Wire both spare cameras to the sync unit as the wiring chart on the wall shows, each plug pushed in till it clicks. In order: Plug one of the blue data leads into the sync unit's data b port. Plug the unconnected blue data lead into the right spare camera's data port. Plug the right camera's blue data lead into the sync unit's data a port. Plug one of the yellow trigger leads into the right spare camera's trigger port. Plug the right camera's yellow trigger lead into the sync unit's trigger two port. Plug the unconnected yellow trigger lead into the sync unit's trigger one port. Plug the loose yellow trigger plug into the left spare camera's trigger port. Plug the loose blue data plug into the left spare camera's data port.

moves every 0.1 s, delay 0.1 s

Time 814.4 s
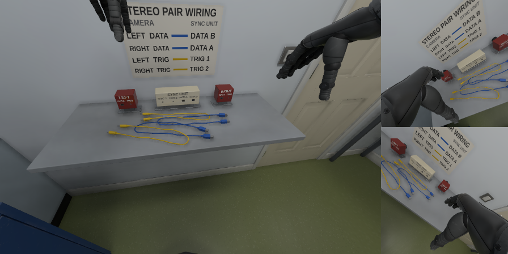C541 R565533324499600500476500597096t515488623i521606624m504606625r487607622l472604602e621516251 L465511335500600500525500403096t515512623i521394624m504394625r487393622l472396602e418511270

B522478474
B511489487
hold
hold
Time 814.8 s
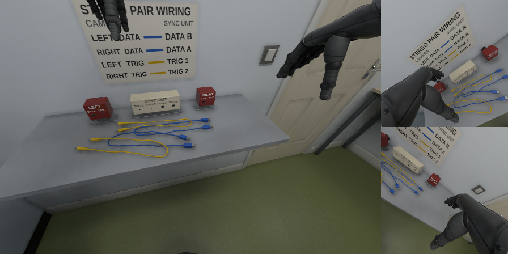C541 R564532323500600500476499597096t515488623i521606624m504606625r487607622l472604602e623516252 L464510334500600501525501403096t515512623i521394624m504394625r487393622l472396602e419511274

hold
hold
hold
hold
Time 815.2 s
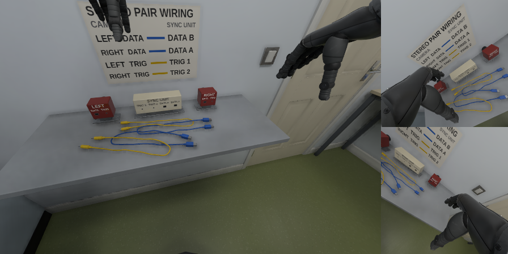C541 R565532324499600500476500597096t515488623i521606624m504606625r487607622l472604602e624516253 L465510335500600500525500403096t515512623i521394624m504394625r487393622l472396602e420511275

hold
hold
hold
hold
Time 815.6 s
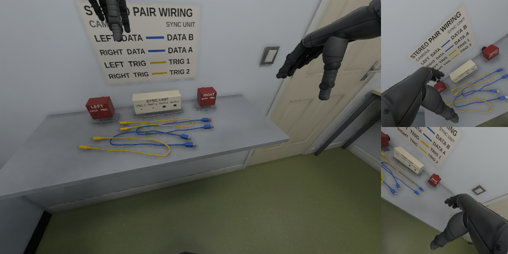C541 R564532324500600500476500597096t515488623i521606624m504606625r487607622l472604602e624516253 L464510335500600500525500403096t515512623i521394624m504394625r487393622l472396602e420511275

hold
Rm500497500
Ri498500500m500480498r500487501l500497502
Ri496500500m500453483r500460494l502476507
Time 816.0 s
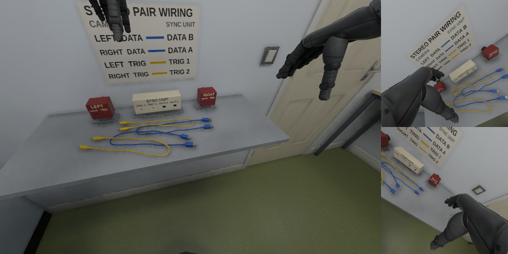C541 R565532324499600500476500597096t515488623i520606624m504592624r487598622l472602604e624516253 L465510335500600500525500403096t515512623i521394624m504394625r487393622l472396602e420511275

Ri495500500m502445459r502440468l506444494
Rm503462455r503450451l507440465
Ri498500500m502486468r503477455l504464454
Rl501492468
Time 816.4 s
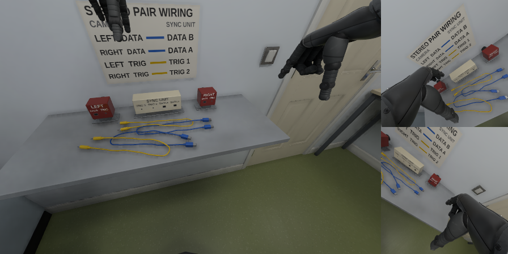C541 R565532324499600500476500597071t515488623i516604624m506544578r490540576l479538574e624516253 L465510335500600500525500403096t515512623i521394624m504394625r487393622l472396602e420511275

Rl500501486
Rr500500497
Rl501500497
R498500499500501502500
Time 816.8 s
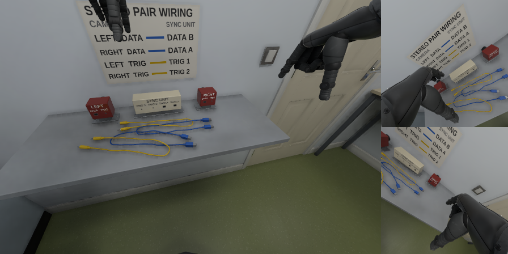C541 R565532324499600500476500597072t515488623i515606624m506544574r490540567l479539560e624516253 L465510335500600500525500403096t515512623i521394624m504394625r487393622l472396602e420511275

R496501500499502506500
R495502500498503510500
R493503501497504513500e505510499
R491504501496505517500e506512498
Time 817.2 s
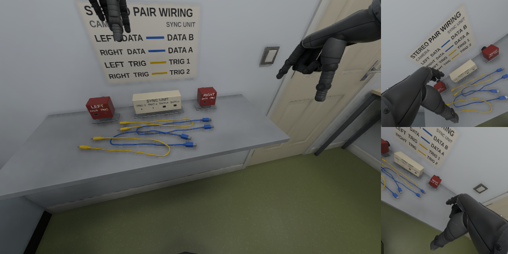C541 R563533324488599498480499598072t515488623i515606624m506544574r490540566l479539560e625519253 L465510335500600500525500403096t515512623i521394624m504394625r487393622l472396602e420511275

R488504502494507521500e508515499
R486503502493508525500e509520501
R484502503491509529500e510524502
R483500504489510533500e510528503
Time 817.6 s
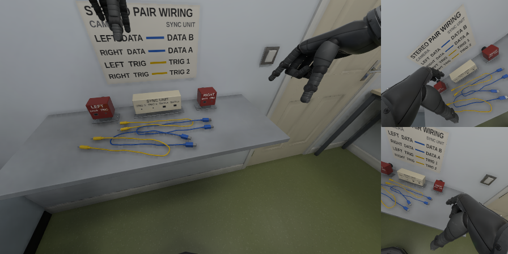C541 R555534325451587491491505599072t515488623i515606624m506544574r490540566l479539560e628526253 L465510335500600500525500403096t515512623i521394624m504394625r487393622l472396602e420511275

R481498505486510536500e509530505
R479495505483511539500e508532507
R479492507479510541500e507535509
R479488508476510543500e505536511
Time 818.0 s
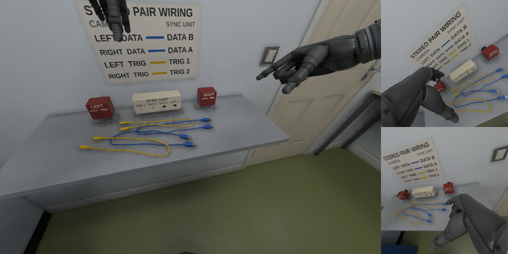C541 R547532327416553485497523597072t515488623i515606624m506544574r490540566l479539560e631538256 L464510335500600500525500403096t515512623i521394624m504394625r487393622l472396602e420511275

R480486511471509546500e503540514
R481483513467507548500e501541517
R482483516463505548500e498542521
R483484519459502548500e493542524
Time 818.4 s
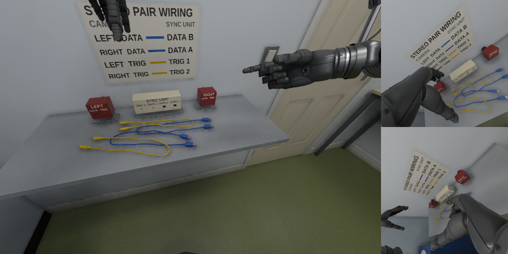C541 R539523332402485487481557580072t515488623i515606624m506544574r490540566l479539560e632553262 L464510335500600500525500403096t515512623i521394624m504394625r487393622l472396602e420511275

R482486522455499548500e490540525
R480490525451495548500e486538528
R477494527447492547500e481535531
R472501528444488544500e476534534
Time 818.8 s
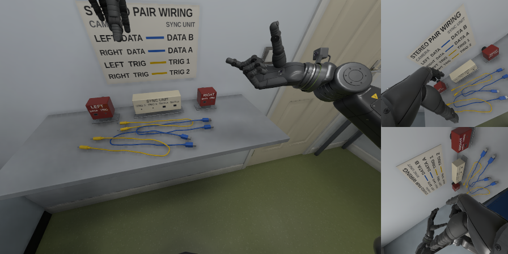C541 R532516345438424519429565526072t515488623i515606624m506544574r490540566l479539560e626568273 L464510335500600500525500403096t515512623i521394624m504394625r487393622l472396602e420511275

R465507528442484542500e473529535
R454514525439480539500e469526537
R443521519438478536500
R433526511437476532500
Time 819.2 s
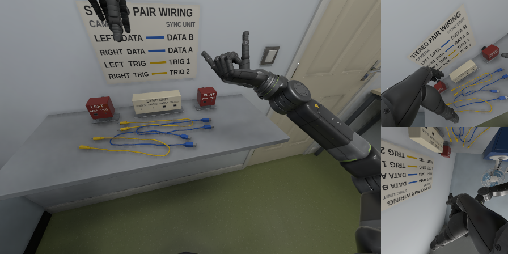C541 R515523357465436569407515466072t515488623i515606624m506544574r490540566l479539560e614578287 L465510334500600500525500403096t515512623i521394624m504394625r487393622l472396602e420511274

R425530503436475528500
R419531498433476524500
R417533493430480518500e454485539
R418538486429484511500e454472538
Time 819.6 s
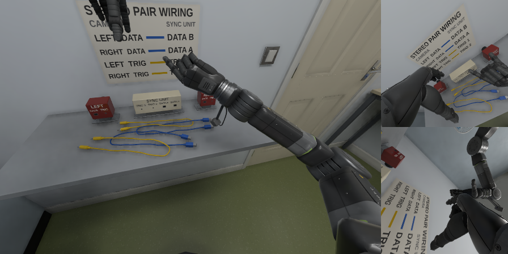C541 R483539358451501587425448459072t515488623i515606624m506544574r490540566l479539560e596580303 L465510334500600500525500403096t515512623i521394624m504394625r487393622l472396602e420511274

R422544476430489504500e454464534
R431552467433495496500e453460530
R447554471442505489500e455455524
R468554485453514482500e457455518
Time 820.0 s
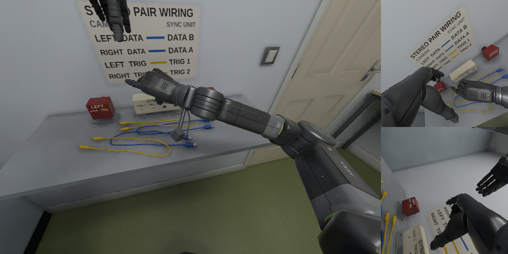C541 R458563346453568556423438511072t515488623i515606624m506544574r490540566l479539560e578565315 L465510334500600500525500403096t515512623i521394624m504394625r487393622l472396602e421511274

R487549499463521477500e459455512
R502543505471525475500e462457507
R512534505476528475500e463457503
R520526503481529474500e464459500
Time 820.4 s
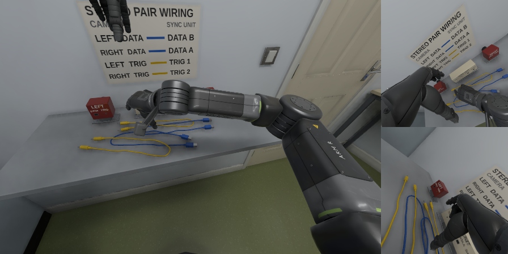C541 R460580347490593534419472552072t515488623i515606624m506544574r490540566l479539560e563549319 L465511334500600500525500403096t515512623i521394624m504394625r487393622l472396602e421511274

R526516501486529475500e467459496
R530509498489529475500e468461493
R531503496493529477500e468464491
R531501494497529477500e467469489
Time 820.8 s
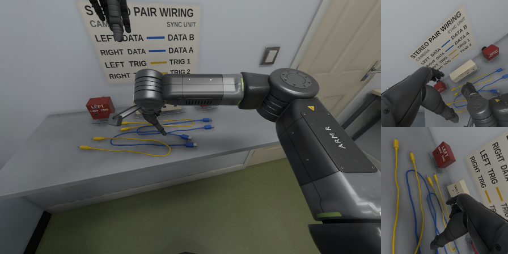C541 R472585346530594514443506582072t515488623i515606624m506544574r490540566l479539560e551534316 L465511334500600500525500403096t515512623i521394624m504394625r487393622l472396602e421511275

R530499493500529478500e467473488
R528494493503527479500e467477487
R526489493505525482500e472478486
R524486493507522484500e474480486
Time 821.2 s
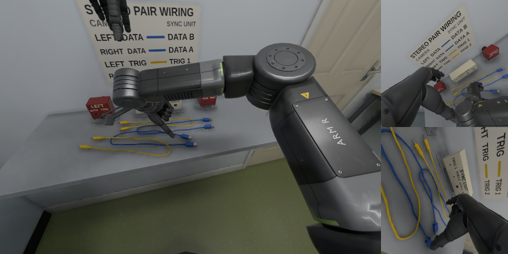C541 R487582342560580498485514598072t515488623i515606624m506544574r490540566l479539560e539523311 L465510334500600500525500403096t515512623i521394624m504394625r487393622l472396602e421511274

R521484493508520486500e478485488
R517484493508517487500e480489489
R514484494507515489500e482491490
R511486495506512491500e486492491
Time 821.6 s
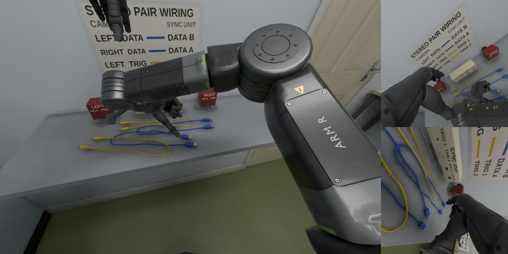C541 R493576340571570490509504599072t515488623i515606624m506544574r490540566l479539560e532518307 L465510334500600500525500403096t515512623i521394624m504394625r487393622l472396602e421511275

R509488495505509494500e491493493
R506492496503506496500e494497496
R503495497502503498500e496498497
hold
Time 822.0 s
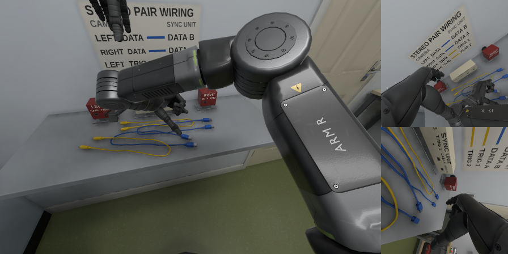C541 R495573338573567488517500599072t515488623i515606624m506544574r490540566l479539560e529516305 L465510334500600500525500403096t515512623i521394624m504394625r487393622l472396602e421511274

hold
R501499499
hold
hold
R502498498
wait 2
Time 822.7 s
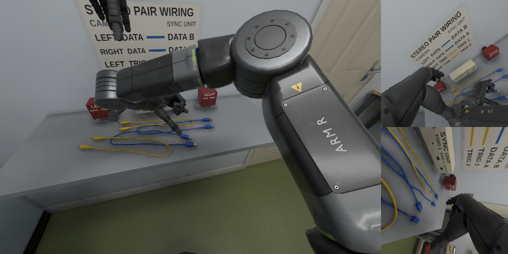C541 R496572338573567488517500599072t515488623i515606624m506544574r490540566l479539560e530515304 L465510334500600500525500403096t515512623i521394624m504394625r487393622l472396602e421511274

hold
R500502501t500504501i500497501
R500506502t500509502i500491502e500510506
R499513505t500511501i500489501e499518510
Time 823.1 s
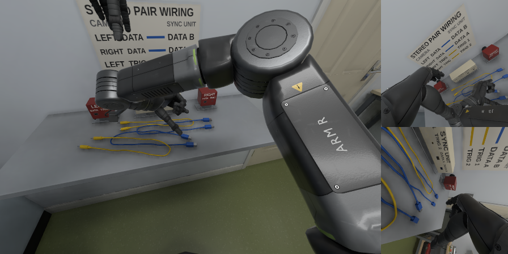C541 R495574339573567488517500599062t515494625i515599626m506544574r490540566l479539560e529516305 L465510334500600500525500403096t515512623i521394624m504394625r487393622l472396602e421511275

R499519508t500513500i500488500e497522511
R498523509t500510500i500489500e497523510
R498524509t500510500i500488500e496525510
R498523508t500513500i500487500e497524509
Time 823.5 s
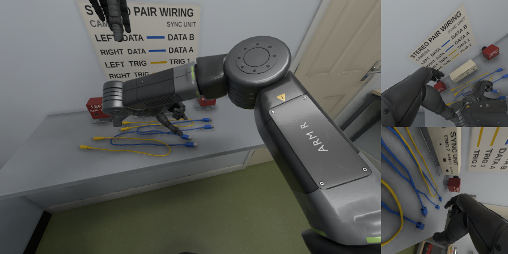C541 R495584343573567488517500599040t515508625i515583625m506544574r490540566l479539560e529525309 L465510334500600500525500403096t515512623i521394624m504394625r487393622l472396602e421511274

R498522508t500511500i500488500e495522507
R498516506t500510500i500488500e496516504
R499512504500500500500t500509500i500489500e496513503
Rt500509500i500495500e499507502
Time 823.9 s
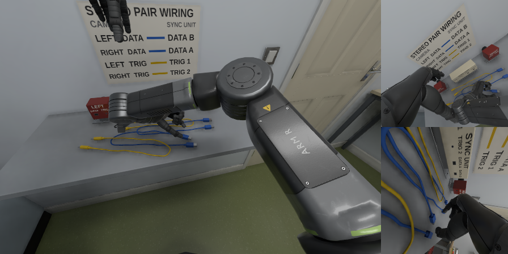C541 R494590345573567488517500599020t515521625i516569626m506544574r490540566l479539560e527532311 L465510334500600500525500403096t515512623i521394624m504394625r487393622l472396602e421511274

Rt500501499i500497499
Rt501512497i502485496m500500498r500501498l500501498
Rt500503500i500499500m499500500r500501500l500501500
Rt500509498i500494498m500500499r500500499l500500499
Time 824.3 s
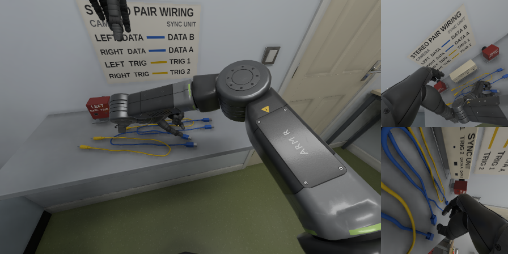C541 R494590345573567488517500599009t516529624i516562624m506544574r490540566l479540559e527533311 L465510334500600500525500403096t515512623i521394624m504394625r487393622l472396602e421511274

Rt499497501i498507502m500500501r500500501l500499501
R502502498t500498501
R505507497500498500500e504499501
R506512496e503500501
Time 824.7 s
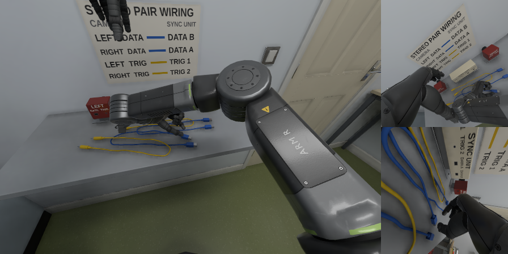C541 R495592345573567489515500599013t515527624i515566625m506544574r490540566l479539560e528532312 L465510334500600500525500403096t515512623i521394624m504394625r487393622l472396602e421511274

R506513496500498500500
R504512496
R503510497e500501500
R502506499e499499499
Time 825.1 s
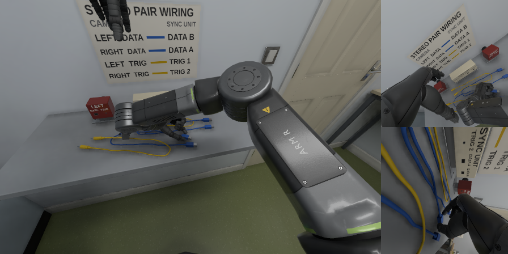C541 R496597344574567489514500599013t515527624i515566625m506544574r490540566l479539560e529534312 L465510334500600500525500403096t515512623i521394624m504394625r487393622l472396602e421511274

Re498499499
R501501499
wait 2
Rt501506500i501495500
hold
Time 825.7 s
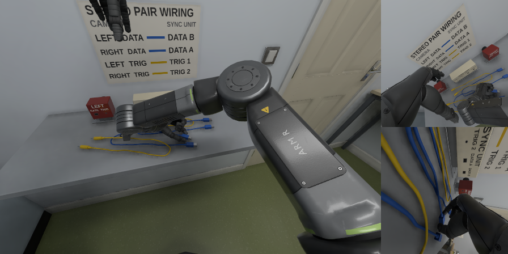C541 R496597344574567490514500599012t514528625i515566626m506544574r490540566l479539560e528533312 L465510334500600500525500403096t515512623i521394624m504394625r487393622l472396602e421511275

Rt501506500i501494500
Rt501505500i501493500
Rt501505500i501492500
Rt500505500i501491499
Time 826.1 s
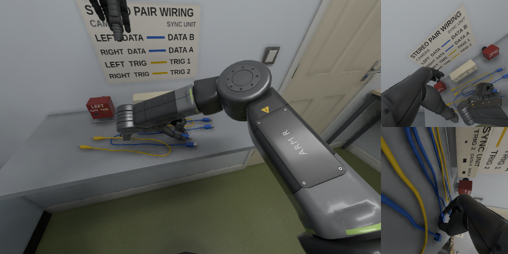C541 R496596344574567490514499599005t515534625i515563627m506544574r490540566l479539560e528533312 L465510334500600500525500403096t515512623i521394624m504394625r487393622l472396602e421511275

R501500498t501504498i502491497
R501498498t502511496i503485495m500500498r500500498l500501498
R500494499t502518493i504479492m500500497r500500497l501500497
R499488500t502521492m500500497l501500497
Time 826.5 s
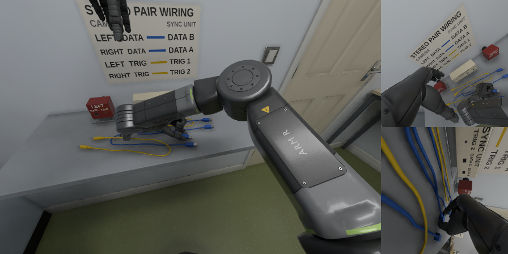C541 R496596344574567490514500599003t515534625i516560626m506544573r490540565l479539559e528532312 L465510334500600500525500403096t515512623i521394624m504394625r487393622l472396602e421511274

R498482501t501515495i501486495m500500497r500500497l501501497
R497480501t501509497i500491497m500500497r500500497l501500497
R498483501t502509498m500500497l500500498
R499490500m500500497r500500497l500500498
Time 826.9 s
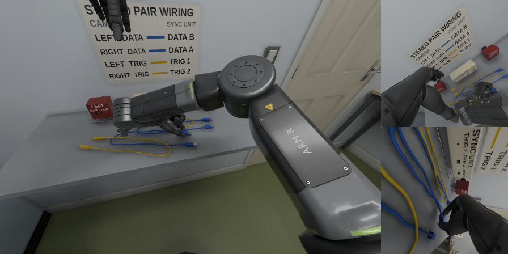C541 R495590345573567489514500599003t514534624i515560626m506544569r491540561l479539555e528529311 L465510334500600500525500403096t515512623i521394624m504394625r487393622l472396602e421511274

Rt502510497m500500497l500500498
hold
Rm500500497r499501498l500501498
hold
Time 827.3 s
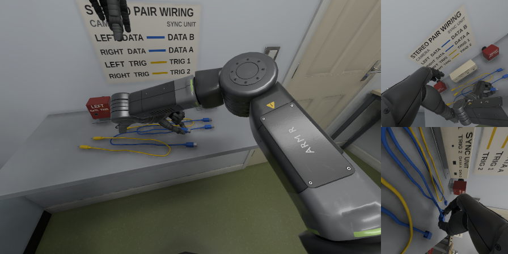C541 R495589345574567489514500599003t515534624i515560626m506544566r491540559l479539553e528529311 L465510334500600500525500403096t515512623i521394624m504394625r487393622l472396602e421511274

hold
Rm500501498r500501499l500501499
hold
hold
R500499500501498500500t502510497r500501499
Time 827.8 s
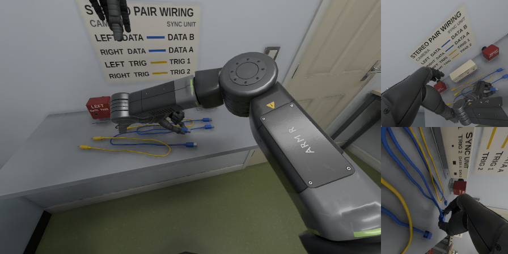C541 R495589345574567489514500599004t515534624i515560626m506545563r490542557l478541551e528529311 L465510334500600500525500403096t515512623i521394624m504394625r487393622l472396602e421511274

R499499501501494500500
R499499502500489500500e503489497
R499499503500484500500
R500498504500481501500
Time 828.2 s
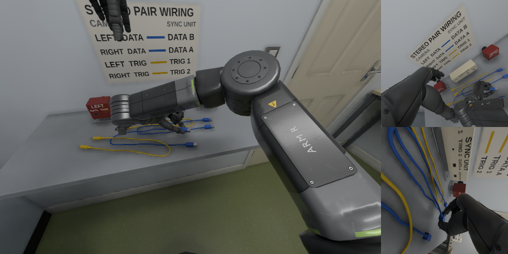C541 R494589346574567497504499600004t515534624i515560626m506545563r490542556l478541551e530526310 L465510334500600500525500403096t515512623i521394624m504394625r487393622l472396602e421511274

R500497505500479501500
R499497505500479501500
R498497505501479500500
R498497505501479500500
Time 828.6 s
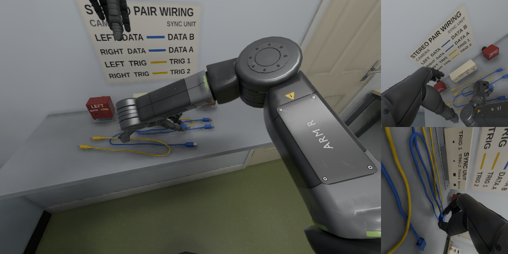C541 R494588349572567518476499597004t515534624i515560626m506545563r490542556l478541551e537522310 L465510334500600500525500403096t515512623i521394624m504394625r487393622l472396602e421511274

R499497505500479500500
R499496505500479501500
R499496506500478501500e530501504
R500497506500478501500
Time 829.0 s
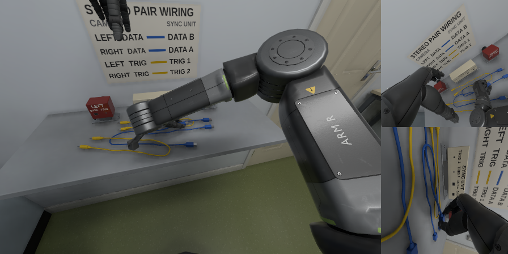C541 R492587353562567541446499584004t515534624i515560626m506545563r490542556l478541551e547520311 L465510334500600500525500403096t515512623i521394624m504394625r487393622l472396602e421511274

R500497506500479501500
R500497506501479500500t502511497i502490497
R500496506501479500500t501510497i501491497
R501496506500479500500
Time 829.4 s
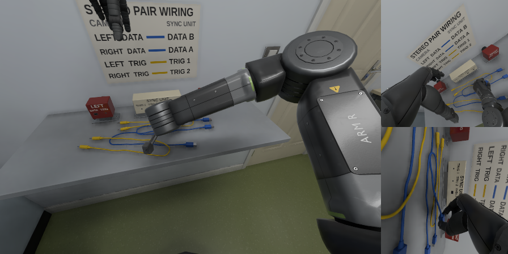C541 R492586356548567557424498565004t515534624i516560626m506545563r490542556l478541551e559521311 L465510334500600500525500403096t515512623i521394624m504394625r487393622l472396602e421511274

R501496507500479501500
R501497507500478501500t501512496i502489496r500501500e532503496
R500497507500478501500t501514496i502487496e529502495
R500496507500479500500t502515495i503485495
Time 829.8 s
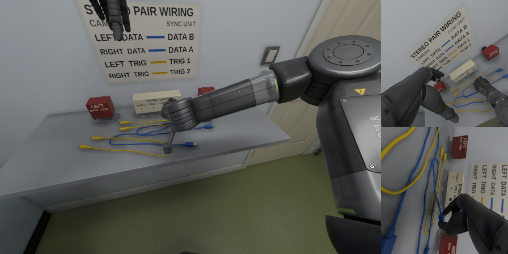C541 R491585360531567567410498544003t515534624i515560626m506545563r490543556l478541551e571522310 L465510334500600500525500403096t515512623i521394624m504394625r487393622l472396602e421511274

R500496507500479501500t502517494i503483494
R501497508501478501500t502518494i503481493
R501497508501478501500t502519493i503480492
R501497508500479500500
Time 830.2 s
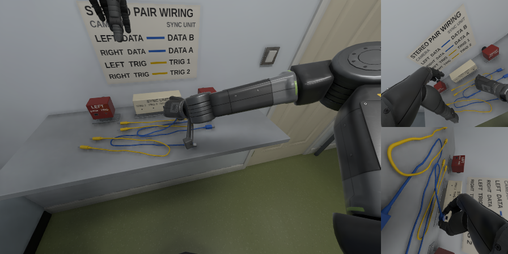C541 R490585364507567574401497512003t515535624i516560626m506545563r490543556l478541551e581524308 L465510334500600500525500403096t515512623i521394624m504394625r487393622l472396602e420511275

R499497508500479500500
R499497508500478500500
R499498508500478501500
R499495510501482502500e473462488
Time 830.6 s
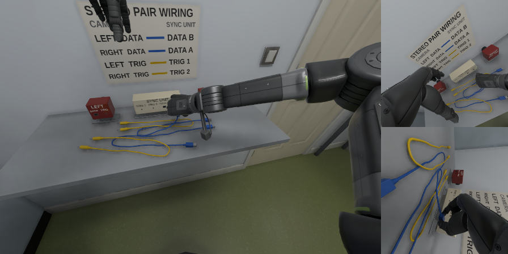C541 R489584367489567573401498487003t515535624i517560626m506545563r490543556l478541551e581517304 L465510334500600500525500403096t515512623i521394624m504394625r487393622l472396602e420511274

R499496509501488501500t502516495i502483494l500501500e478478494
R499500506500491500500t502514496i502485495e488494500
R499504507499493499500t501509497i500490497r499500499e491503505
R498505512e491506507
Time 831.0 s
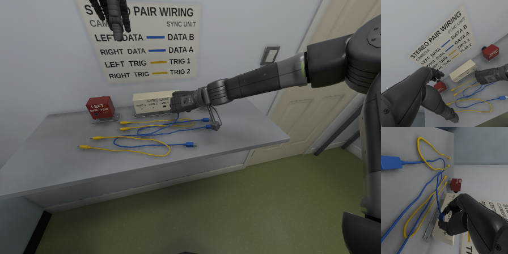C541 R488584371475566571405497469003t516535624i516561626m506545563r490543556l478542551e575512303 L465510334500600500525500403096t515512623i521394624m504394625r487393622l472396602e421511274

R498506513
R497504510
R498501505
R498500501
